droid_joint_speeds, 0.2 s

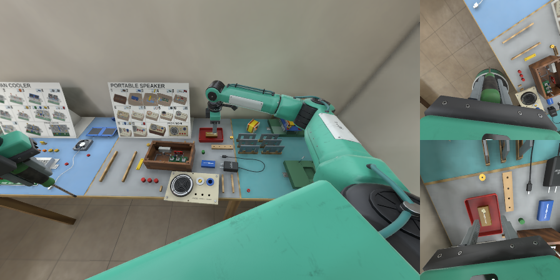R joints 73 42 -78 92 77 -91 -21, 632 -237 95, 0 -1 -100, -94 34 0, 49. L joints 91 71 -74 126 98 -103 82, 446 344 272, 3 2 -100, 45 -89 -1, 29. Torso joints 628. Base. Head -20 49. Camera 129 -26 614, 62 -23 -75, -34 -94 0

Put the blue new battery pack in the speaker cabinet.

[-0.07, 0.12, 0.04, 0.68, 0.00, -0.12, 0.62, 0.59, 0.00, 0.00, 0.00, 0.00, 0.00, 0.00, 0.00, 1.00, 0.000, 0.000, 0.000, 0.00, 0.00, 0.00]
